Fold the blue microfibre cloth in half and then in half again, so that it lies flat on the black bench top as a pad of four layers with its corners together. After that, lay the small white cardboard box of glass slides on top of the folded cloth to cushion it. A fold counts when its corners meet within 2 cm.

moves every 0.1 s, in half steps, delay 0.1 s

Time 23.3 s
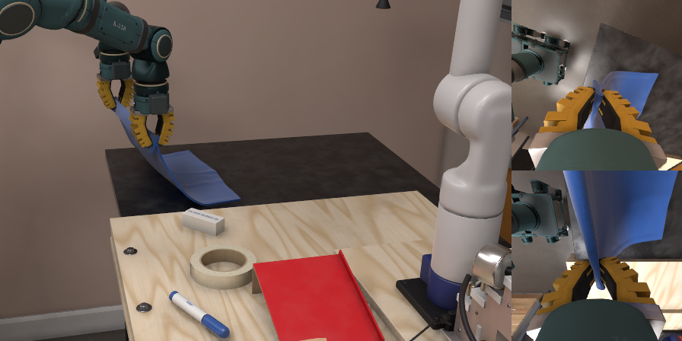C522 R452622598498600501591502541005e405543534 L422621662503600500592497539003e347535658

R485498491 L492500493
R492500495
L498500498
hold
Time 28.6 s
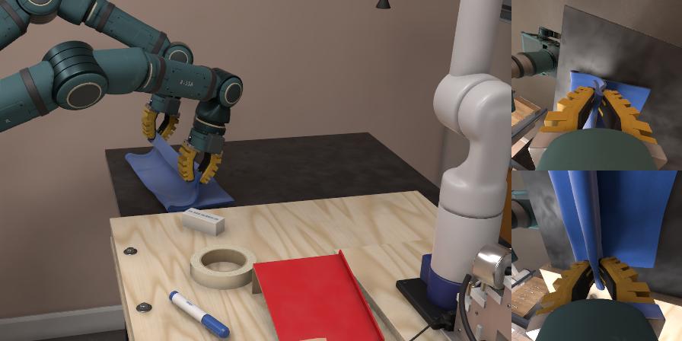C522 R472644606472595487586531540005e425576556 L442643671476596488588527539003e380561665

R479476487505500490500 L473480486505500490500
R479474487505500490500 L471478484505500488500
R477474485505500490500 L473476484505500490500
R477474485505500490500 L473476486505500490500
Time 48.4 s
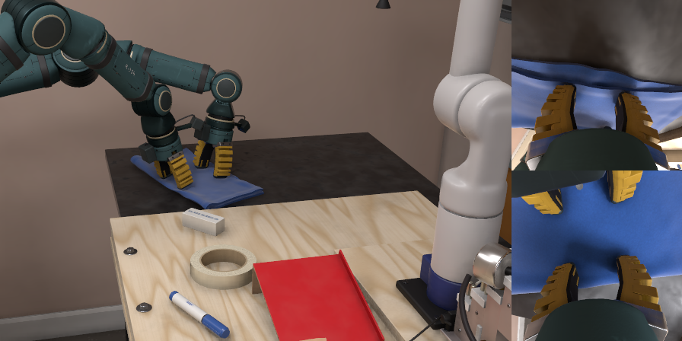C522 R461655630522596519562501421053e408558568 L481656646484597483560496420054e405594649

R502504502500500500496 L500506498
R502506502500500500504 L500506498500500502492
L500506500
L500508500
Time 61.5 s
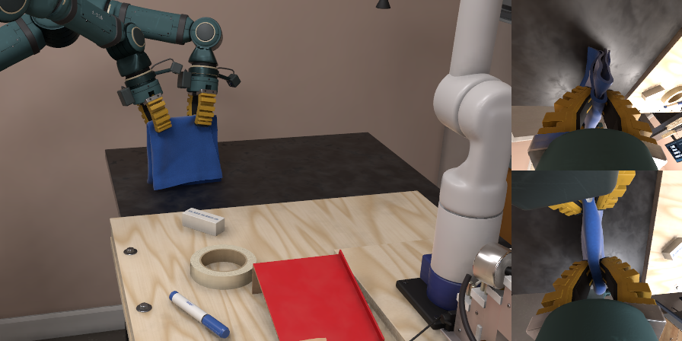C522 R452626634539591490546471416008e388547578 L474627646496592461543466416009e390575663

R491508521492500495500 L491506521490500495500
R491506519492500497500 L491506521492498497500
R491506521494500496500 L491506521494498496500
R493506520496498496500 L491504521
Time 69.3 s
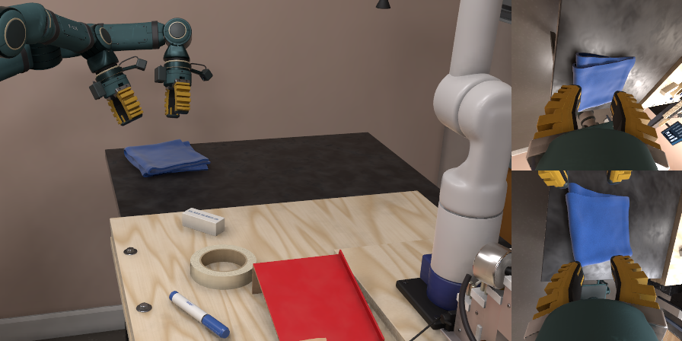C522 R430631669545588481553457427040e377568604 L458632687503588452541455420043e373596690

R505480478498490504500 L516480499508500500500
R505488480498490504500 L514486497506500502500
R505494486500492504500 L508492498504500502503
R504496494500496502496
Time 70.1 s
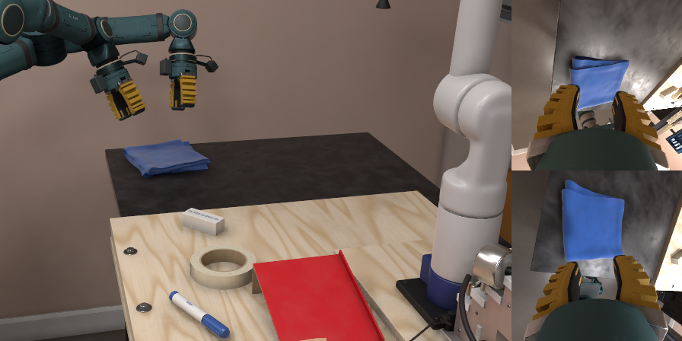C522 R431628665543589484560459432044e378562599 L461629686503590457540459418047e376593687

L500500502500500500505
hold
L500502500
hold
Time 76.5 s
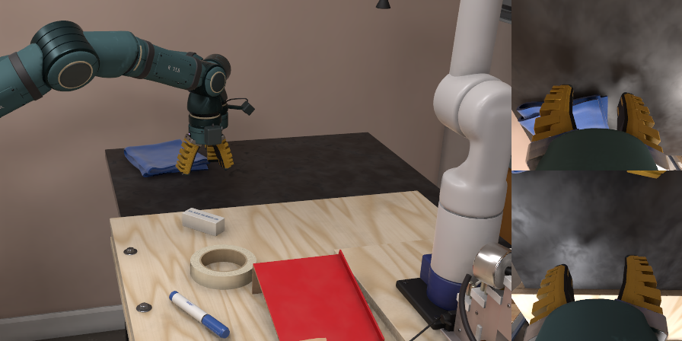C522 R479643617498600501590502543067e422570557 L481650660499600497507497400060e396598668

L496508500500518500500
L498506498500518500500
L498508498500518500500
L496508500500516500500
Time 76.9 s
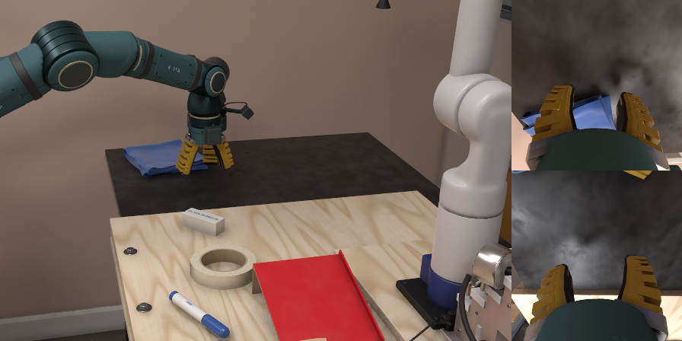C522 R479643617498600501590502543067e422570557 L481652659499600497494497400058e395598669

L496510502500512500500
L498510500500508500500
L498508498
L498508498
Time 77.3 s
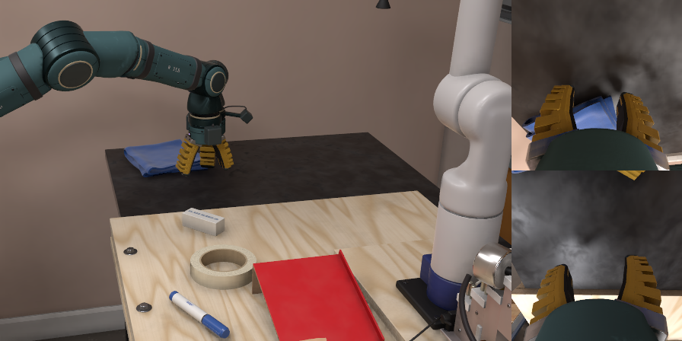C522 R479643617498600501590502543067e422570557 L480654659499600497487497401058e395599670

hold
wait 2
L500500500500500500493
hold
hold
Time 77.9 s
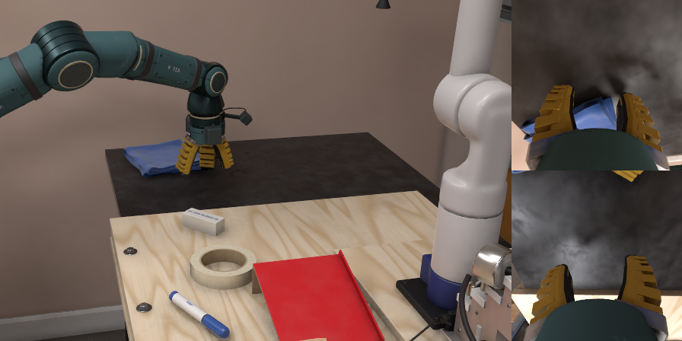C522 R479643617498600501590502543067e422570557 L480654659499600497487497401058e395599670

hold
hold
hold
L500500500500500500493
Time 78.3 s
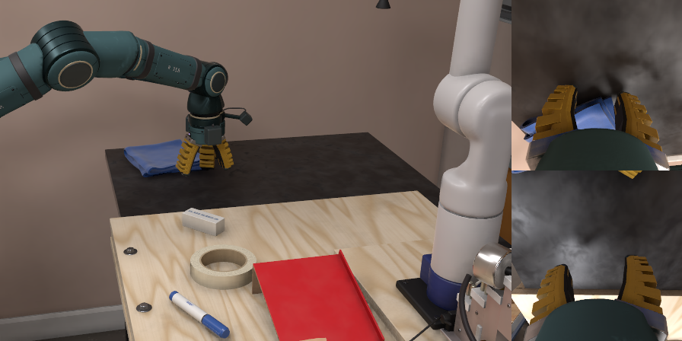C522 R479643617498600501590502543067e422570557 L480654659499600497487497401052e395599670

hold
hold
hold
L500500500500500500493
hold
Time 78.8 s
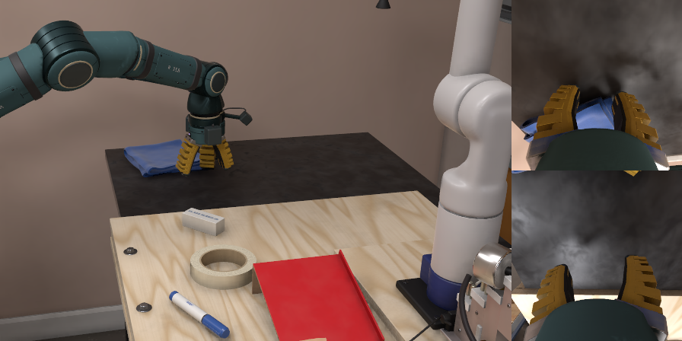C522 R479643617498600501590502543067e422570557 L480654659499600497487497401043e395599670

hold
hold
L500500500500500500493
hold
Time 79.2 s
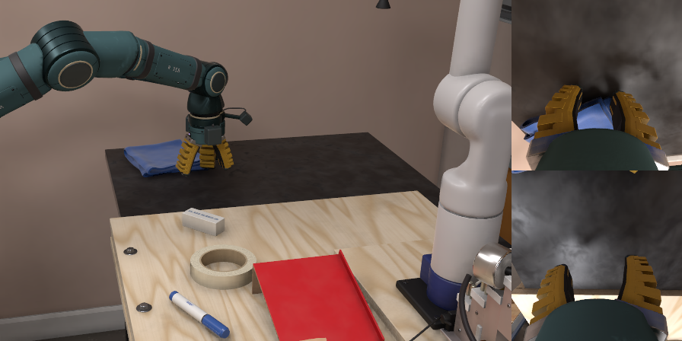C522 R479643617498600501590502543067e422570557 L480654659499600497487497401036e395599670

hold
hold
L500500500500500500490
L500500500500500500490
hold
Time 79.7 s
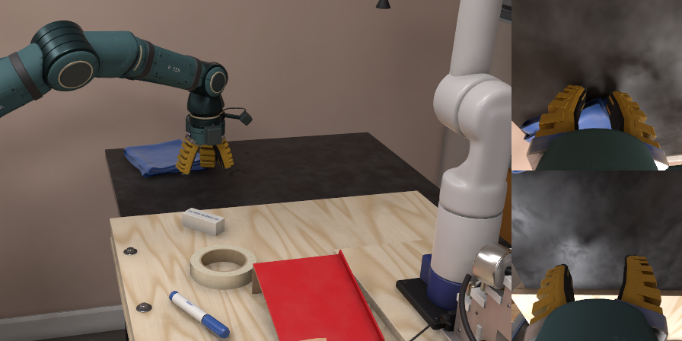C522 R479643617498600501590502543067e422570557 L480654659499600497487497401028e395599670

hold
L500500500500500500495
hold
hold
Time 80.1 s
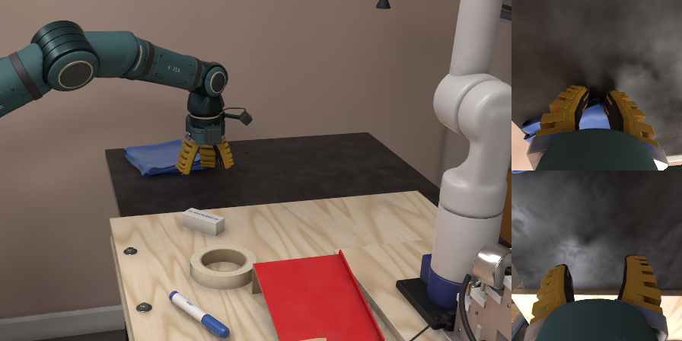C522 R479643617498600501590502543067e422570557 L480654659499600497487497401024e395599670

hold
hold
L500500500500500500496
L500500500500500500509
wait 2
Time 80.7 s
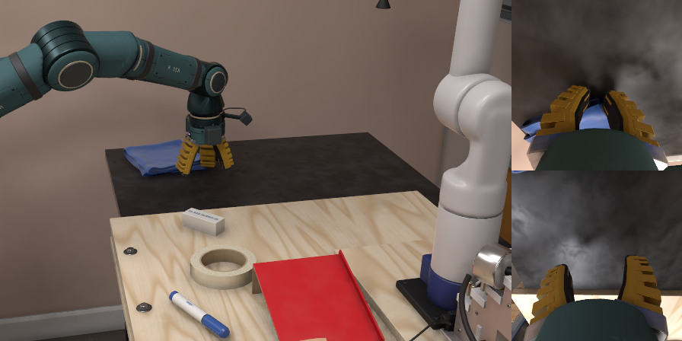C522 R479643617498600501590502543067e422570557 L480654659499600497487497401023e395599670

hold
hold
L500500500500500500492
hold
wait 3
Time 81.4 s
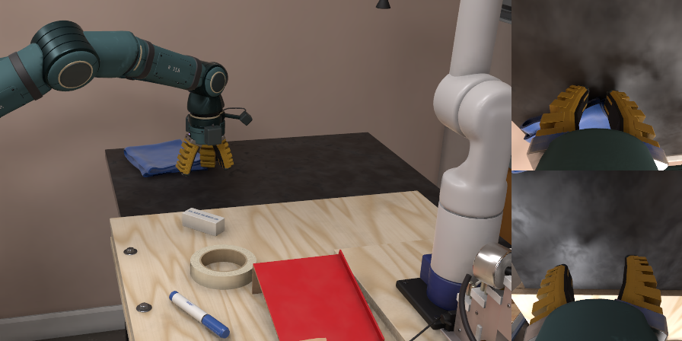C522 R479643617498600501590502543067e422570557 L480654659499600497487497401019e395599670

hold
L500500500500500500495
hold
hold
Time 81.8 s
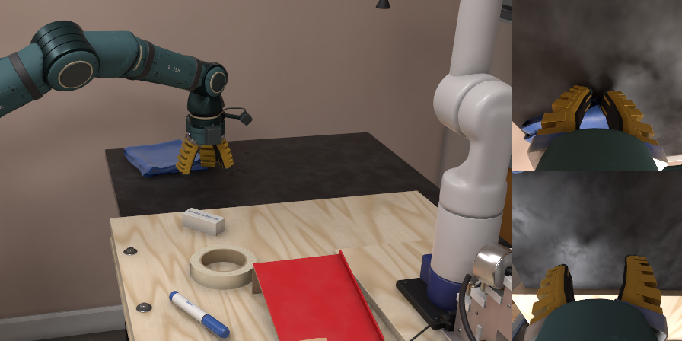C522 R479643617498600501590502543067e422570557 L480654659499600497487497401016e395599670

hold
L500500500500500500494
hold
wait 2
L500500500500500500496
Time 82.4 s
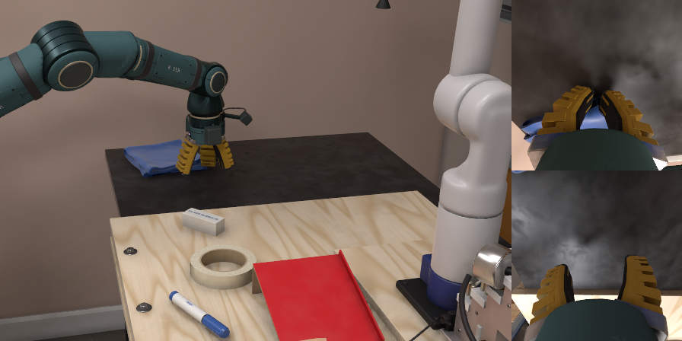C522 R479643617498600501590502543067e422570557 L480654659499600497487497401012e395599670

hold
hold
hold
L500500500500500500497
hold
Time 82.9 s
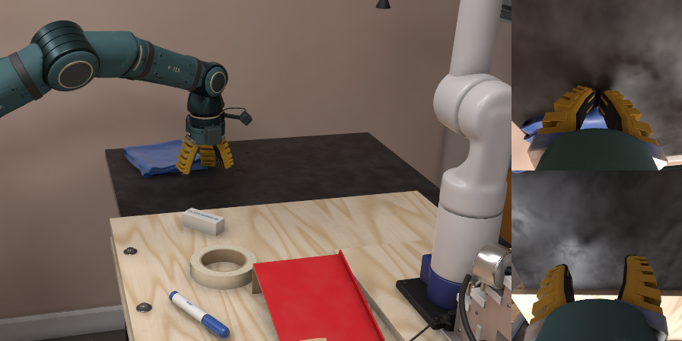C522 R479643617498600501590502543067e422570557 L480654659499600497487497401004e395599670

hold
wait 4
L500500498
L500500496
L502500494500498500500
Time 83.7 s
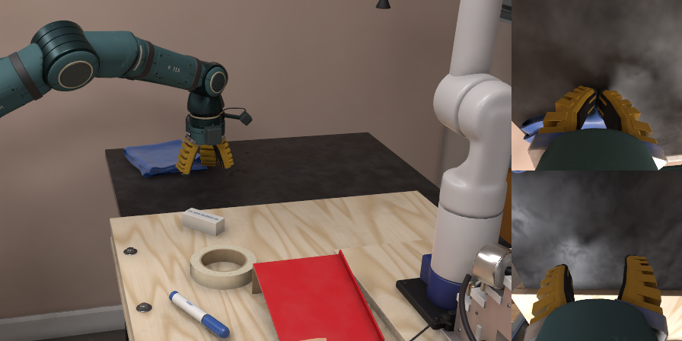C522 R479643617498600501590502543067e422570557 L480654659499600497487497401003e395599670

L501500492
L500500492500498500500
L500500492500498500500
L502498494
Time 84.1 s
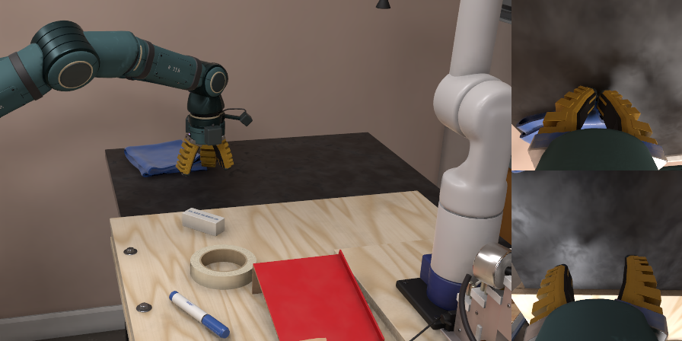C522 R479643617498600501590502543067e422570557 L480654657499600497489497401003e395599669

L502500494500498500500
L502500494
hold
L500500496
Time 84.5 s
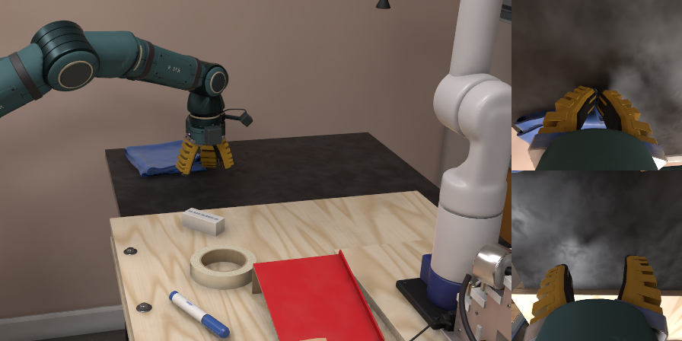C522 R479643617498600501590502543067e422570557 L480654656499600497490497401003e395599669

hold
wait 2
L500498500
L500496500
L500492500
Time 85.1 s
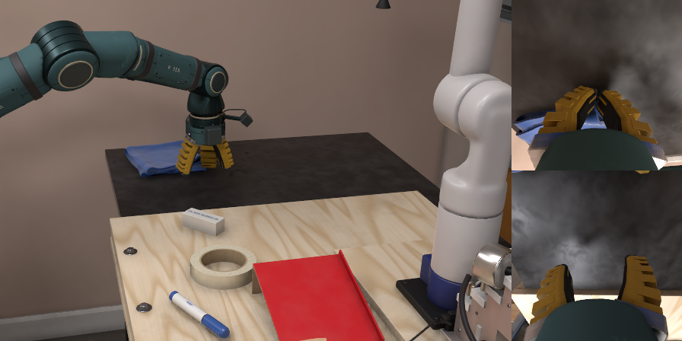C522 R479643617498600501590502543067e422570557 L480654656499600497490497401003e395599669

L500490500
L500490500
L500490500500498500500
L500490498
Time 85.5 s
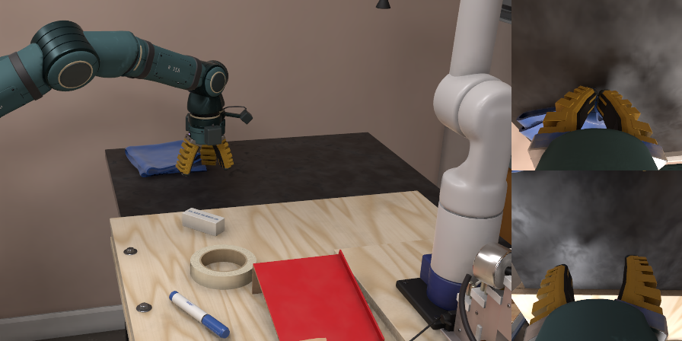C522 R479643617498600501590502543067e422570557 L480652656499600497490497401003e395597669

L500490498
L500490498
L500492500
L500494500
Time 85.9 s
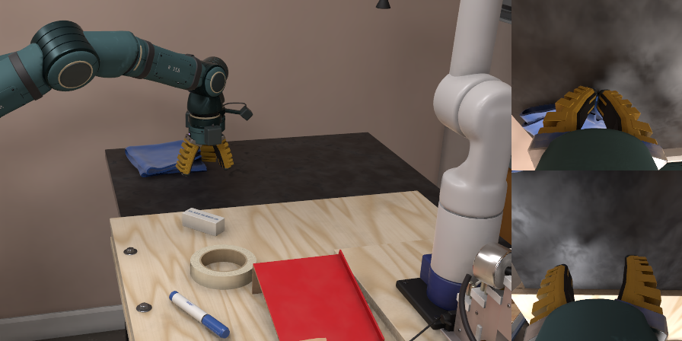C522 R479643617498600501590502543067e422570557 L480650655499600497491497400003e395596668

L500496500
hold
hold
hold
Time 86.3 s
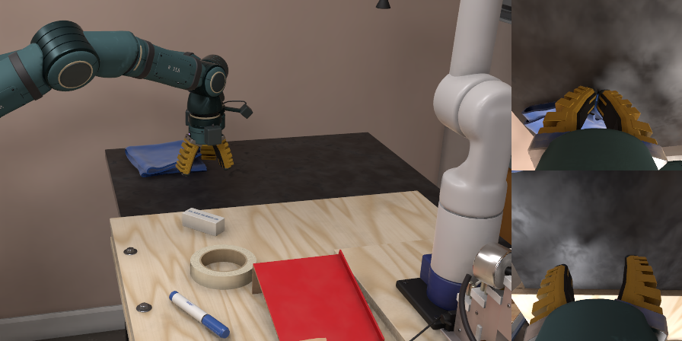C522 R479643617498600501590502543067e422570557 L480649655499600497491497400003e395596668

hold
L500504500
L502506498
L502508498
L502508498
L500508498
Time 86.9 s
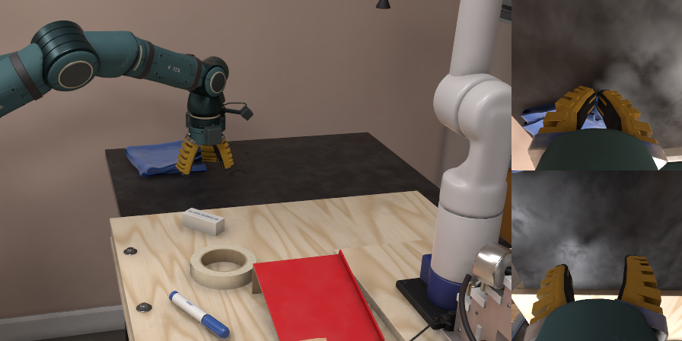C522 R479643617498600501590502543067e422570557 L480651655499600497491497400003e395597668

L500508498
L500506498500500500516
hold
hold
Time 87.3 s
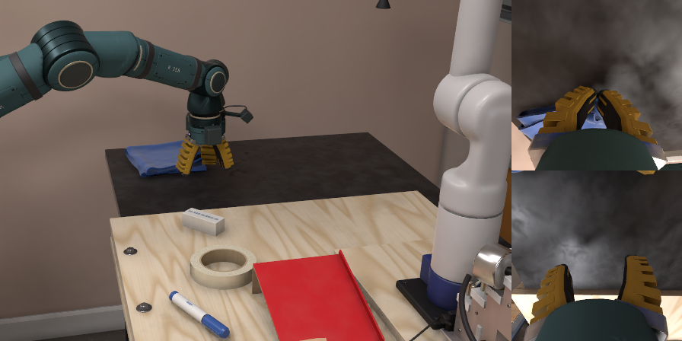C522 R479643617498600501590502543067e422570557 L480652655499600497491497400007e395597668

hold
L500500500500500500506
L502500500
L504500500500500500505
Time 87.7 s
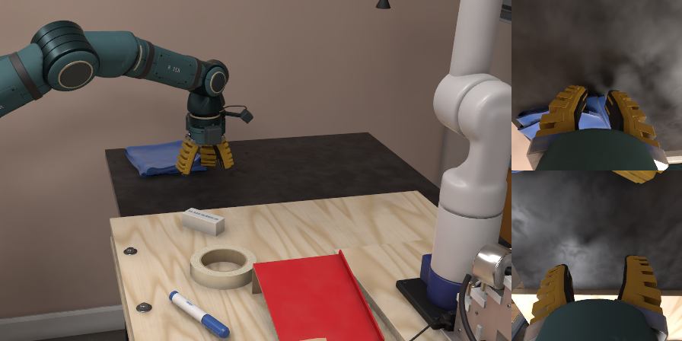C522 R479643617498600501590502543067e422570557 L480652655499600497491497400028e396597668

L506498500500498500500
L508498501500494500506
L508498501500492500500
L510500501500492500506
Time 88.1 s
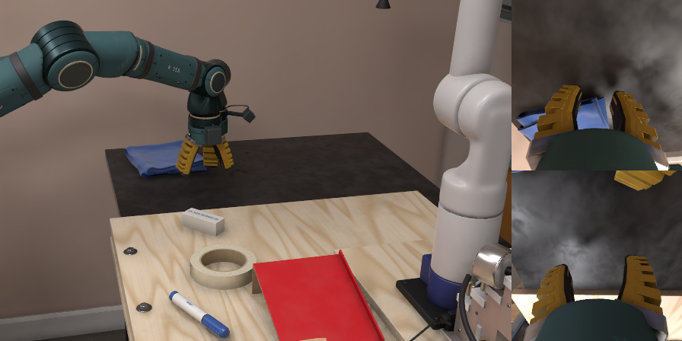C522 R479643617498600501590502543067e422570557 L482652655499600497494497400042e397598666

L510498501500494500500
L510498501500494500506e507510490
L510496501500492500500
L510496501500492500506
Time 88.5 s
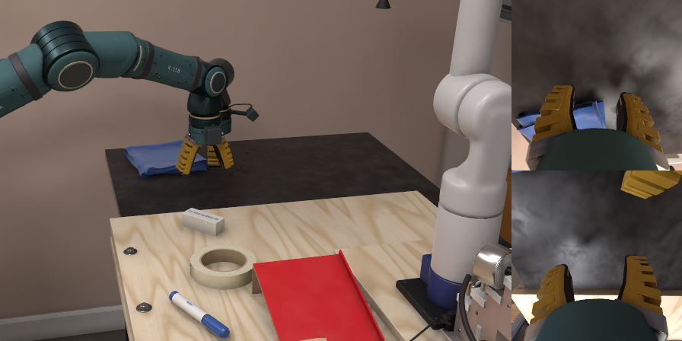C522 R479643617498600501590502543067e422571557 L484651655499600497500497400057e399599664

L508494501500494500500
L506496502500494500500
L506496502500492500500
L506496502
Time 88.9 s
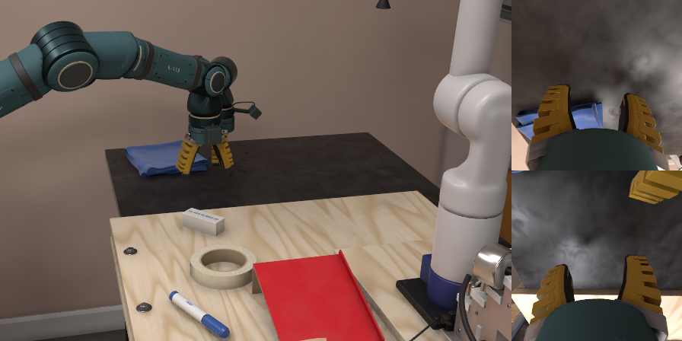C522 R479643617498600501590502543067e422571557 L486650656499600497505497400064e400599661

L504496502500496500500
hold
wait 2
R498502502500500500494
R494504504500500500489
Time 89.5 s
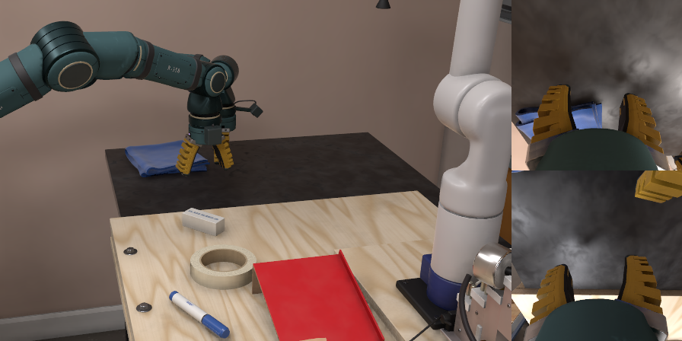C522 R479643617498600501590502543067e422571558 L486650656499600497507497400064e400599661

R486506507
R481508509500500500487
R473510512
R469510514500500500494
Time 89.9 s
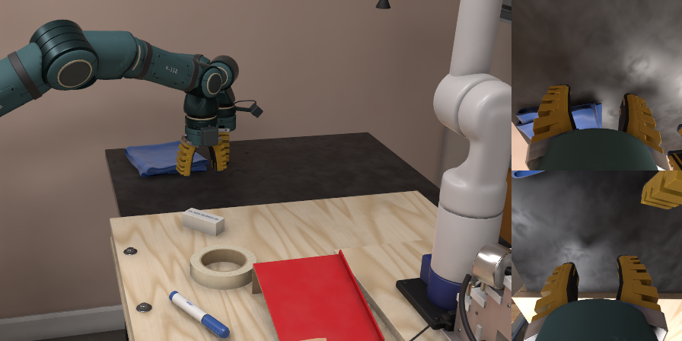C522 R476645619498600501590502543052e421569558 L486650656499600497506497400064e400599661

R467512514
R467512516500502500493
R465514516
R465514516500500500493
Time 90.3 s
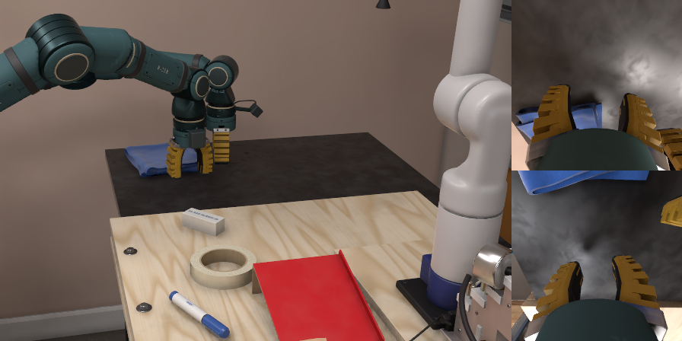C522 R468647622498600501591502542042e419567560 L486650656499600497506497400064e400599661

R467514512
R469512512500500500493
R471510514
R473510516500502500493
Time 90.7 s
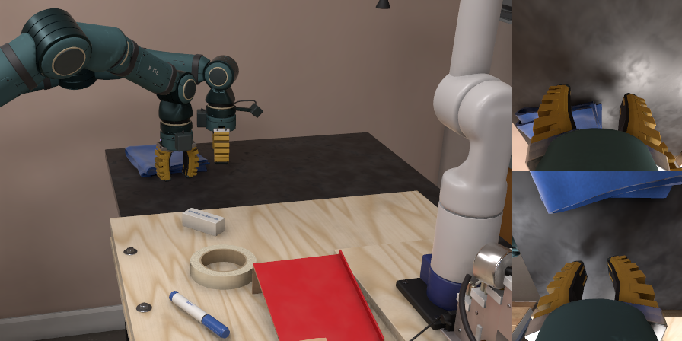C522 R461650625498600501591502542031e418565561 L486650656499600497506497400064e400599661

R475510516
R477510513500500500493
R477508515
R479506515
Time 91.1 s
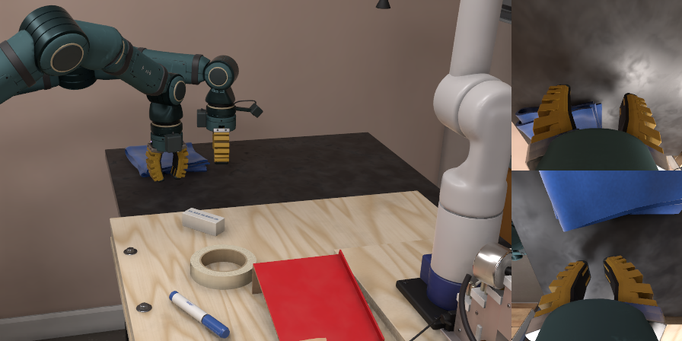C522 R456652628498600501591501541020e416565563 L486650656499600497506497400064e400599661

R481506513
R485506511
R489506509
R491504509
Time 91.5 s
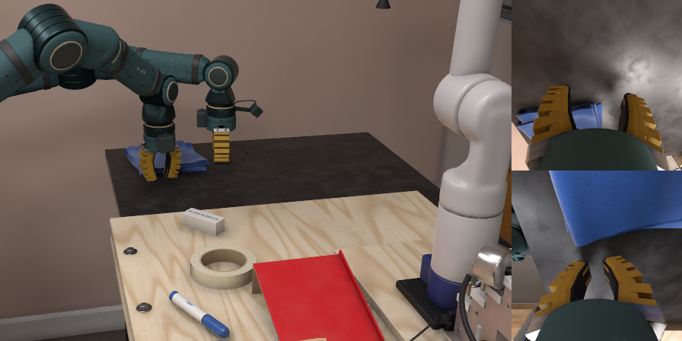C522 R452654631498600501591501541020e415565565 L486650656499600497506497400064e400599661

R492502504
R496500502500502500500
hold
R500500502
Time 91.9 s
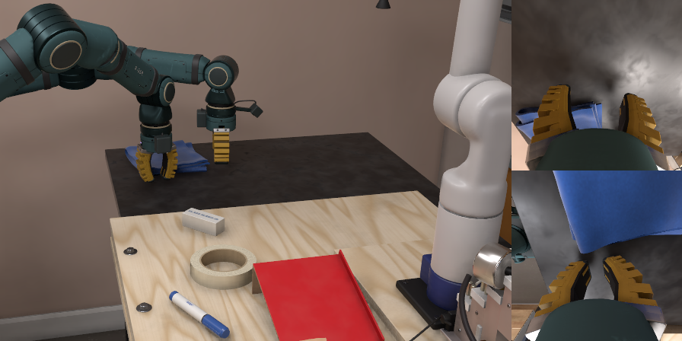C522 R451654632498600501591501541020e415565566 L486650656499600497506497400064e400599661

hold
hold
R498500500
R494500502
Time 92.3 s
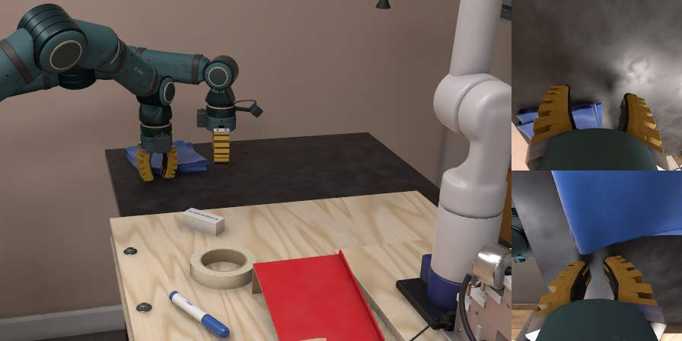C522 R451654632498600501591502541020e415565566 L486650656499600497506497400064e400599661

R494500504500498500500
R494498504
R494498504
R492498504
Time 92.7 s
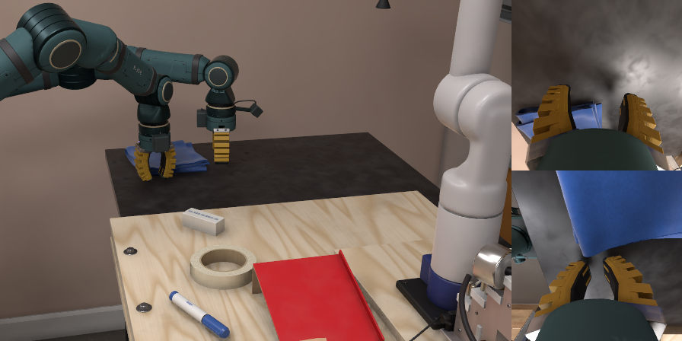C522 R449654633498600501591502541020e414564567 L486650656499600497506497400064e400599661

R494500504
R496500504e502504500
R496500504e502504500
R496500504e500502502
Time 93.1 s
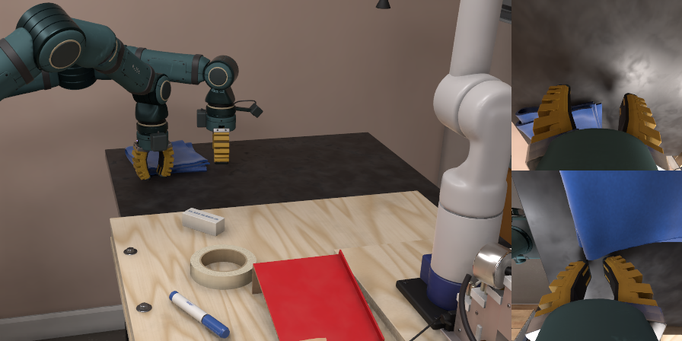C522 R448654634498600501591502541020e414565567 L486650656499600497506497400064e400599661

R496500504e498500502
R498500504e498502502
R498500504e498500502
R496500504e500500502
